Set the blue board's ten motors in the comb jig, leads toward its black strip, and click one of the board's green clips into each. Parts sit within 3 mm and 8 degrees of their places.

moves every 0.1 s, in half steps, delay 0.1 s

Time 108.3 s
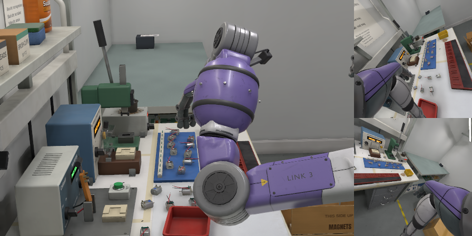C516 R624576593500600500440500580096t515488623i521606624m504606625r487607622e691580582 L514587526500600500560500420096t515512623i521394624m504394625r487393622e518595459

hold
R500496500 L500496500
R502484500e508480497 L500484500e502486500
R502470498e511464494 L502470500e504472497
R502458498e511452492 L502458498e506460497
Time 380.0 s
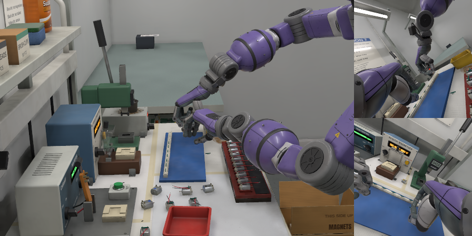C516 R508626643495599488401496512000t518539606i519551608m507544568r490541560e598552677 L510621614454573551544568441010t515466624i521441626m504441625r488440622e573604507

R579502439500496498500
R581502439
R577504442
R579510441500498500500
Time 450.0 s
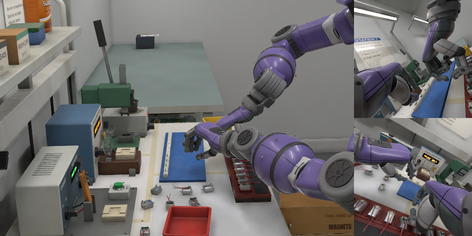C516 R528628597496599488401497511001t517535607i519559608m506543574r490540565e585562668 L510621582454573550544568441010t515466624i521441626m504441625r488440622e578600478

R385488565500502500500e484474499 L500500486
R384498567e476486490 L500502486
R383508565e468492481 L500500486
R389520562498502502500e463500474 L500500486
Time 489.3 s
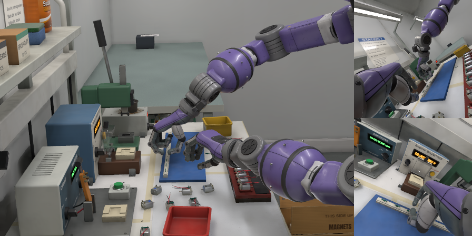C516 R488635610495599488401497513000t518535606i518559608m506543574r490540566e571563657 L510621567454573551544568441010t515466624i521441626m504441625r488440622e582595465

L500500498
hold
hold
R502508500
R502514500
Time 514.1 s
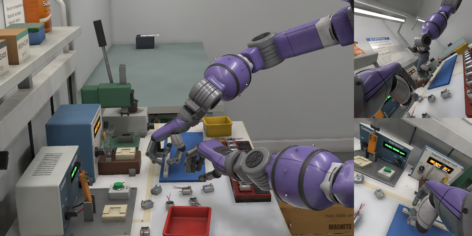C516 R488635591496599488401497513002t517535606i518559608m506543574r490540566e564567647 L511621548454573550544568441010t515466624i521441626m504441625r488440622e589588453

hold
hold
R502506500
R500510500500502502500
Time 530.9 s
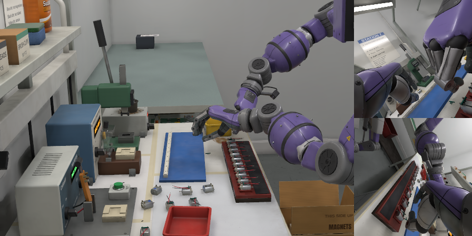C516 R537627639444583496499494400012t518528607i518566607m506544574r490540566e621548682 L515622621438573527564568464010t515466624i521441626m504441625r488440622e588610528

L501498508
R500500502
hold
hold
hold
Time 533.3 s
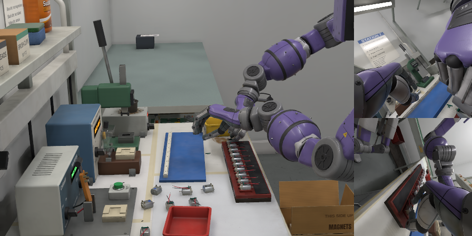C516 R537633640443582491510496401012t518528607i518566607m506544574r490540566e621558681 L515621623437573526565568465010t515466624i521441626m504441625r488440622e587609530

R496504501
R498504500
hold
hold
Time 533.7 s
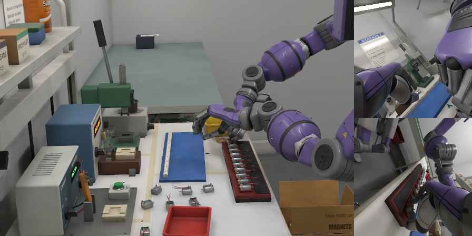C516 R536634640443582491510496401012t518528607i518566607m506544574r490540566e621559680 L515621623437573526565568465010t515466624i521441626m504441625r488440622e587609530

hold
Rt500504500i500495500
hold
Rt500504500i501495500
Rt500501500i501495500
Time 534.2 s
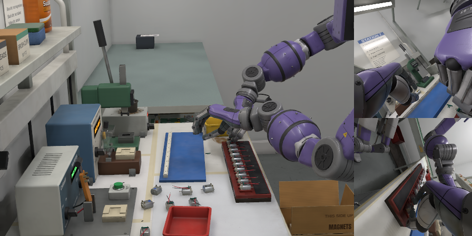C516 R536634640443582491510496401008t518531607i518562608m506544574r490540566e621559680 L515621623437573526565568465010t515466624i521441626m504441625r488440622e587609530

Rt500497499i501495500
Ri500495500
Rt500498500i500495500
Ri500498500
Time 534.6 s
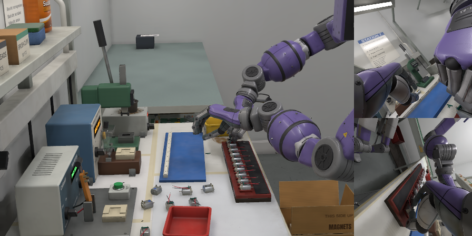C516 R536634640443582491510496401007t518529606i518557608m506544574r490540566e621559680 L515621623437573526565568465010t515466624i521441626m504441625r488440622e587609530

Rt500502500i500499499m500500499
Rt500503499m500500497r500500497
Rt500503499i500497499
Rm500500497r500500497
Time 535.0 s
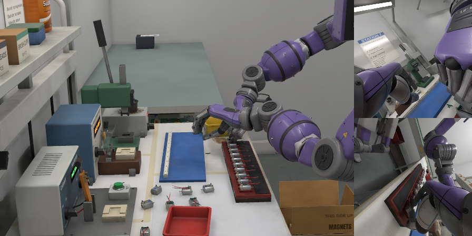C516 R536634640443582491510496401006t518530606i518557608m507544572r490540563e621559680 L515621623437573526565568465010t515466624i521441626m504441625r488440622e587609530

Rm500500497r500500497
Rm500500497r500501498
Rr500501498
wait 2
R500500500
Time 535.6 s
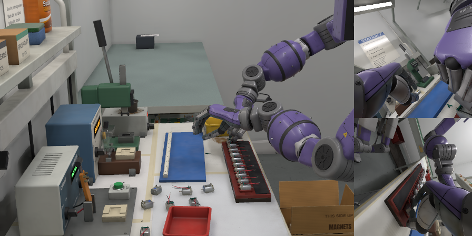C516 R536634640443582491510496401005t518531606i518557608m507544568r490541560e621559680 L515621623437573526565568465010t515466624i521441626m504441625r488440622e587609530

hold
R502496502
R504494501i501497498
hold
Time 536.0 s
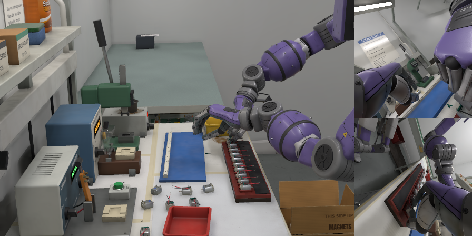C516 R536633640443582491510496401005t518531606i518557609m507544568r490541560e621558680 L515621623437573526565568465010t515466624i521441626m504441625r488440622e587609530

R502498500
Rr500500501
hold
hold
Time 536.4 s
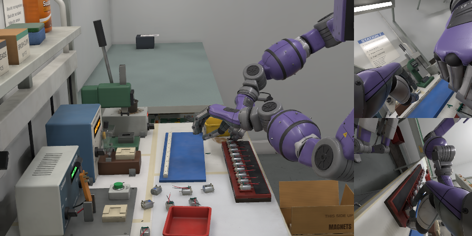C516 R537633641443582491510496401005t518531606i519557608m507544568r490541560e621557681 L515621623437573526565568465010t515466624i521441626m504441625r488440622e587609530

R498500500501500496500
R498500500500500490500
R498498498501500482500
R496498499501500473500
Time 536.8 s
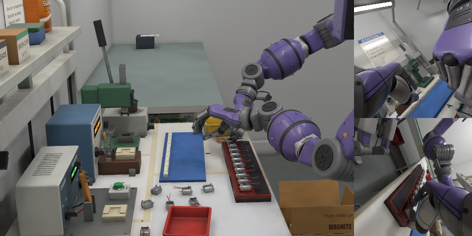C516 R537633640449586491510496401005t518531606i519557608m507544568r490541561e620558680 L515621623437573526565568465010t515466624i521441626m504441625r488440622e587609530

R494498501503502469500
R496498501503502469500
R496498499501502469500
R496498499501502469500
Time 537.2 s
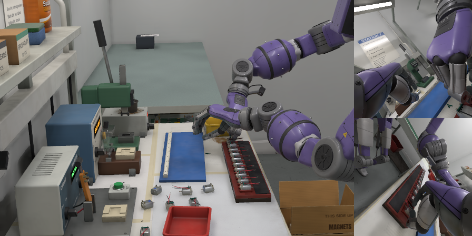C516 R537633641466594493508496400005t518531606i519557608m507544568r490541561e616562679 L515621623437573526565568465010t515466624i521441626m504441625r488440622e587609530

R496500499501502469500
R496500499501502469500
R496500499502502467500
R496498501503502469500
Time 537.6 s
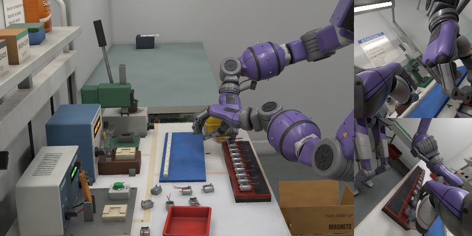C516 R536633640490599494505494400005t518531606i519557608m507544568r490541561e606569675 L515621623437573526565568465010t515466624i521441626m504441625r488440622e587609530

R496500501501502469500
R496500499501502469500
R494500499501500469500
R494500499503500469500
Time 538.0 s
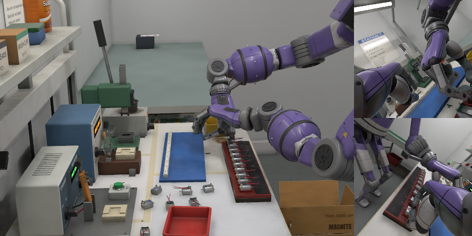C516 R536633640512599495503494400005t518531606i519557608m507544568r490541561e597573670 L515621623437573526565568465010t515466624i521441626m504441625r488440622e587609530

R496502499503502469500
R496500499503502469500
R496500501501502469500
R496500499501502469500
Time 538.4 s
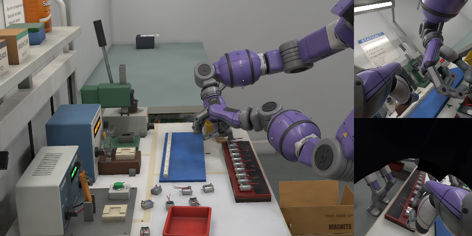C516 R536633640531595495501495400005t518531606i519557608m507544568r490541561e590575666 L515621623437573526565568465010t515466624i521441626m504441625r488440622e587609530

R496502499503500469500
R496502501503500471500
R496500499502500477500
R498500500502500486500
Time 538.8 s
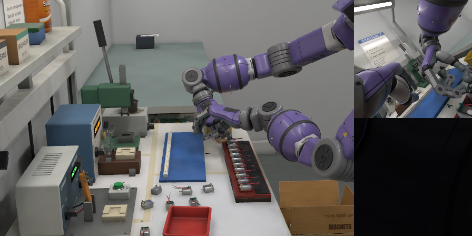C516 R536633640550586496499496400005t518531606i519557608m507544568r490541561e579576658 L515621623437573526565568465010t515466624i521441626m504441625r488440622e587609530

R500500500501500494500
hold
hold
hold
hold
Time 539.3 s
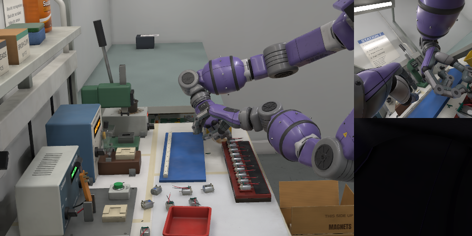C516 R536632640554584496499496400005t518531606i519557608m507544568r490541561e576576655 L515621623437573526565568465010t515466624i521441626m504441625r488440622e587609530

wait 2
R500500500500510500500
R500502500500520500500
R498502502500524500500
R499502504500524500500
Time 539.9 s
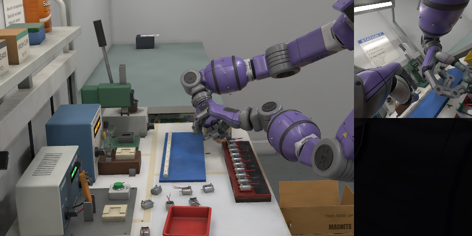C516 R536633640554584492490497401005t518531606i519557608m507544568r490541561e578576657 L515621623437573526565568465010t515466624i521441626m504441625r488440622e587609530

hold
R500500500500506500500
R500500498
hold
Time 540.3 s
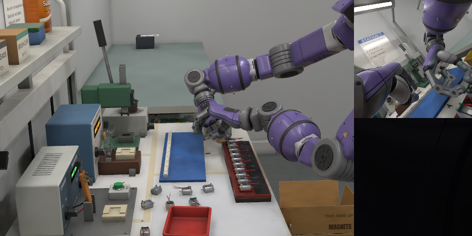C516 R536633640553584487481497402005t518531606i519557608m507544568r490541561e581577659 L515621623437573526565568465010t515466624i521441626m504441625r488440622e587609530

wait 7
R502502500
hold
hold
hold
hold
hold
R500502500
hold
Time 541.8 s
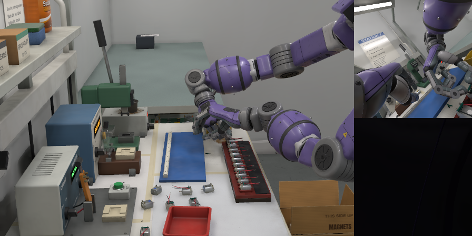C516 R536633640553584487482497402005t518531606i519557608m507544568r490541561e581577659 L515621623437573526565568465010t515466624i521441626m504441625r488440622e587609530

hold
hold
R498500500
hold
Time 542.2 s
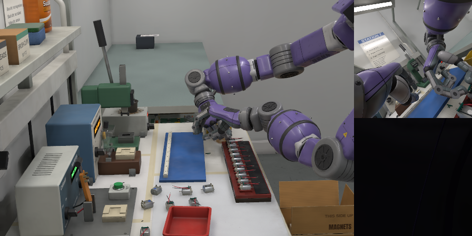C516 R536633640553584487481497402005t518531606i519557608m507544568r490541561e581577659 L515621623437573526565568465010t515466624i521441626m504441625r488440622e587609530

hold
R500502502
hold
hold
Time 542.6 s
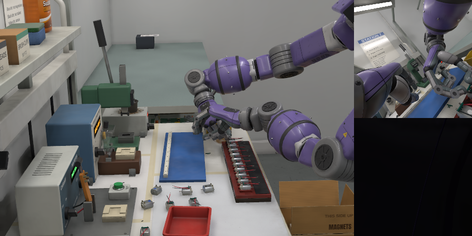C516 R536633640553584487482496402005t518531606i519557608m507544568r490541561e581577659 L515621623437573526565568465010t515466624i521441626m504441625r488440622e587609530

R500500500
hold
hold
hold
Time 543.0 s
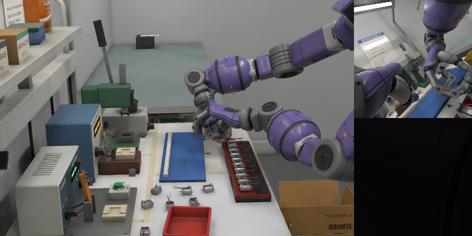C516 R536633640553584487482497402005t518531606i519557608m507544568r490541561e581577659 L515621623437573526565568465010t515466624i521441626m504441625r488440622e587609530

hold
hold
R500502500
hold
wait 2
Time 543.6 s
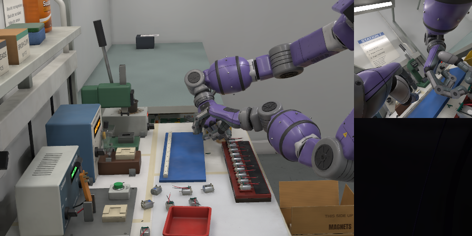C516 R536633640553584487482496402005t518531606i519557608m507544568r490541561e581577659 L515621623437573526565568465010t515466624i521441626m504441625r488440622e587609530

hold
hold
R500502500
hold
hold
R500502500
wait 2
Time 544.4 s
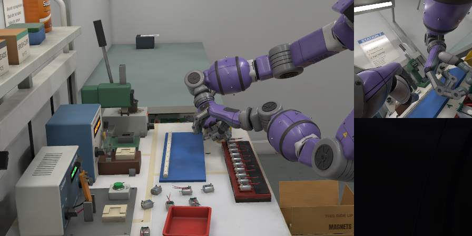C516 R536634640553584487482496402005t518531606i519557608m507544568r490541561e580577658 L515621623437573526565568465010t515466624i521441626m504441625r488440622e587609530

R500502500
hold
hold
R500502500
hold
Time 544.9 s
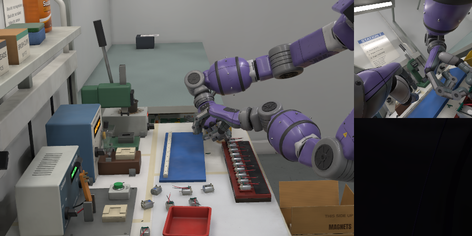C516 R536634640553584487481496402005t518531606i519557608m507544568r490541561e580577658 L515621623437573526565568465010t515466624i521441626m504441625r488440622e587609530

hold
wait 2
Rt501500500i500498499
Rt499500500i500499500
Rt500499500i500501500
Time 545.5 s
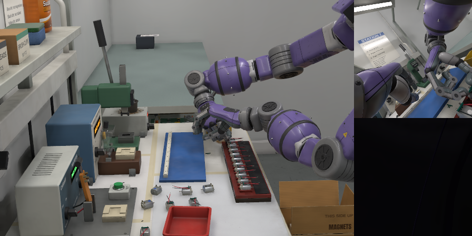C516 R536634640553584487482497402005t518531606i519557608m507544568r490541561e580577658 L515621623437573526565568465010t515466624i521441626m504441625r488440622e587609530

Rt500498500i500502500
Rt500497500i500503500
Rt499496500i499505500m500500501
Ri499508500m500500503r500499503
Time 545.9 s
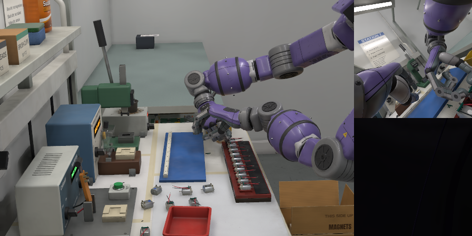C516 R536634640553584487482497402010t518527606i519560608m507544568r490541561e580577658 L515621623437573526565568465010t515466624i521441626m504441625r488440622e587609530

Rt500499500m500500504r500499504
Rt500502500m500500504r500499504
Rt500502500m500500503
hold
Rr500500501
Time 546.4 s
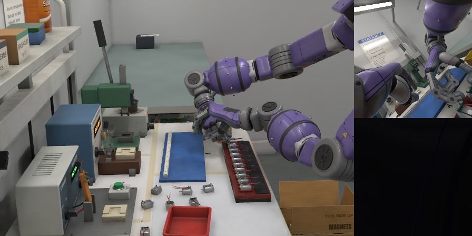C516 R536634640553584487482496402013t517528606i518567608m507544574r490540565e580577658 L515621623437573526565568465010t515466624i521441626m504441625r488440622e587609530

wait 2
R498496500
R498492500
R494484501
R492474503
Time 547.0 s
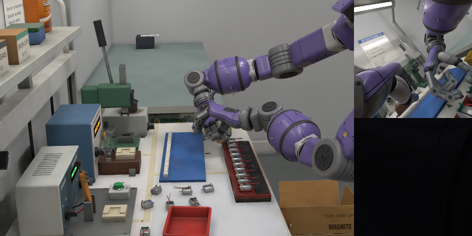C516 R536633640553584487482497402013t517528606i518567608m507544574r490540566e580577658 L515621623437573526565568465010t515466624i521441626m504441625r488440622e587609530

R490472504
R494478501
R496488501
hold
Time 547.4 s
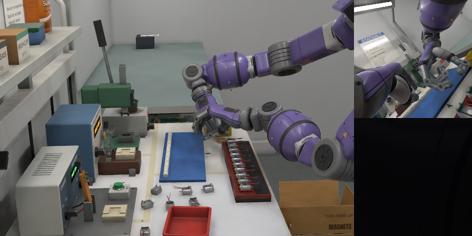C516 R534628641553584487482497402013t517528606i518567608m507544574r490540566e580575659 L515621623437573526565568465010t515466624i521441626m504441625r488440622e587609530

hold
hold
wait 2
R504498499500506502500t500494501i499505500 L498492486500498498500e485498484
R506494499503514504500t499491500i499508499 L496482468499498494500e469494465
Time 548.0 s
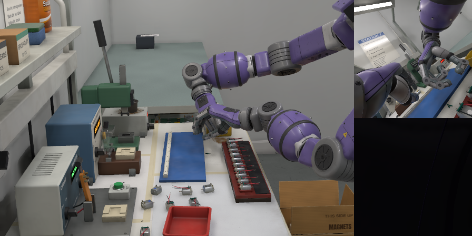C516 R534628641552584486480497402015t517527606i518568608m507544574r490540566e580575660 L515621622437574526565568465010t515466624i521441626m504441625r488440622e586609529

R512488500507526507500t499493500 L491466439498496490500e449488440
R518484499510536508500 L489452417498492486500e436480424
R524482498510540510500 L489444404497490484500e446480422
R524480496510542510500 L489444404495490483500e466484433
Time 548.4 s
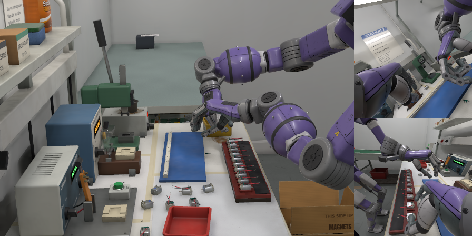C516 R537625640544588481459501409025t516520606i517574607m507544574r490540566e595573670 L514612606443579522572561468010t515466624i521441626m504441625r488440622e575606515

R522480498512544510500 L487442401495490483500e477486439
R522480498510544510500 L486442399497490482500e478484443
R522480496510542510500 L487444403497492482500
R522480496510542510500 L487442403495492483500
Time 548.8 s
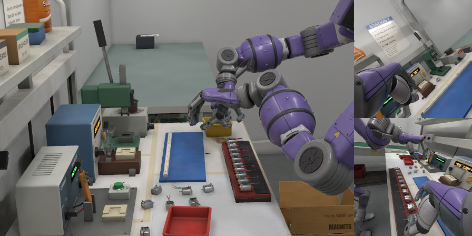C516 R541621640531592478433504426025t516520606i517575607m507544574r490540566e612562679 L512601586452586517581551471010t515466624i521441626m504441625r488440622e571602502

R522482496510542510500 L487444403495490483500
R522482496510542510500 L486442399497490482500e475470452
R522482496510542510500 L487442401497490484500e475466452
R522482496512540510500 L485442403495490485500e476464455
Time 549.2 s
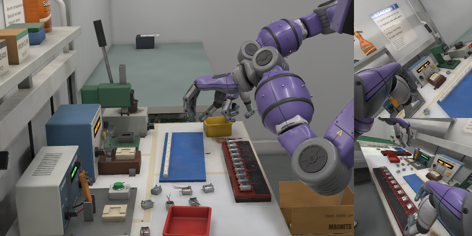C516 R545618639519596478416504446025t516520606i517575607m507544574r490540566e620547682 L510591568460591513587542475010t515466624i521441626m504441625r488440622e568599495

R520484497510536508500 L487450413495492485500e479466463
R517486495510534508500e511430492 L488454421498492486500e482468465
R515486495507532507500e513452492 L492460428498492486500
R515484493507530507500e521474494 L492458428498492488500
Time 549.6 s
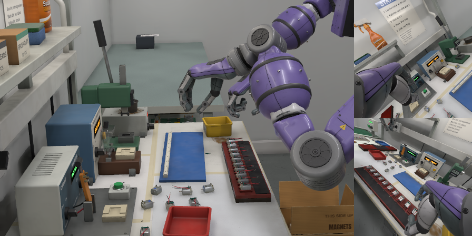C516 R549615638507598482404501472025t516520606i517575607m507544574r490540566e624526681 L508580548470595509593531480010t515466624i521441626m504441625r488440622e563591485

R515486495507528507500e530498497 L490460433496494489500
R511490496507526507500 L492466441496494490500
R508492499505522507500 L494472452499496492500
R506494499503516506500 L496480466499496494500
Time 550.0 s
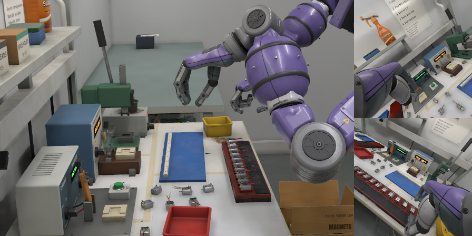C516 R551612637500599485401498488025t516520606i517575607m507544574r490540566e629526681 L507573537476597506595525483010t515466624i521441626m504441625r488440622e561586480

R502496500
hold
hold
L498500500
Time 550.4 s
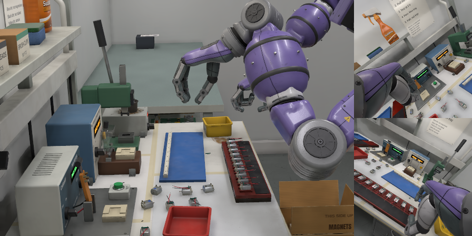C516 R551612637497599486400496493025t516520606i517575607m507544574r490540566e631526681 L507571534478597506596523484010t515466624i521441626m504441625r488440622e561584479

hold
L500500500
hold
hold
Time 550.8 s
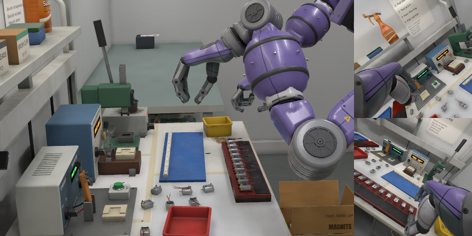C516 R551612637497599486400496493025t516520606i517575607m507544574r490540566e631526681 L507571534478597506596523484010t515466624i521441626m504441625r488440622e560584479

hold
hold
hold
hold
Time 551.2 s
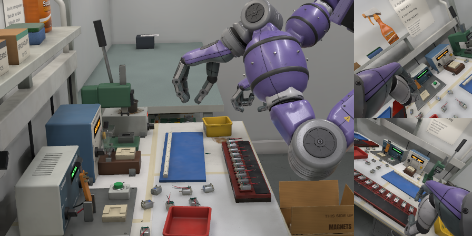C516 R551612637497599486400496493025t516520606i517575607m507544574r490540566e631526681 L507571534478597506596523484010t515466624i521441626m504441625r488440622e560584479

done
